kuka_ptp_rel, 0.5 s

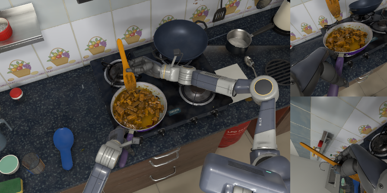R joints 24 103 -113 66 -124 -24 -21, 669 52 392, -3 99 15, 97 7 -23, 0, tips 15 36 124, 23 51 125, 3 50 125, -12 50 121, -28 49 109. L joints 62 62 -73 119 60 -76 50, 456 140 189, -4 -37 -93, -100 8 1, 87, tips 16 3 125, 23 -98 127, 6 -99 125, -10 -41 62, -21 -39 56. Torso joints 603. Base. Camera -46 237 1351, 50 -18 -85, -37 -93 -2

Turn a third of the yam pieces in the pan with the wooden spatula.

R: PTP_REL {A1 2.39, A2 -3.56, A3 4.32, A4 2.69, A5 0.30, A6 1.86, A7 -8.49}
R: GRIP(0.5)
L: PTP_REL {A1 -3.06, A2 8.54, A3 14.49, A4 -3.99, A5 13.74, A6 -4.85, A7 3.68}
L: GRIP(93.5)
L: SET_thumb({thumb_x 0.3, thumb_y 8.5, thumb_z -1.0})
L: SET_index({index_x -0.1, index_y -3.0, index_z -0.9})
L: SET_middle({middle_x 0.0, middle_y -4.0, middle_z 0.0})
L: SET_ring({ring_x 0.1, ring_y 0.5, ring_z 2.1})
L: SET_little({little_x -0.8, little_y 0.4, little_z 0.7})
SET_torso({t1 -1.5})
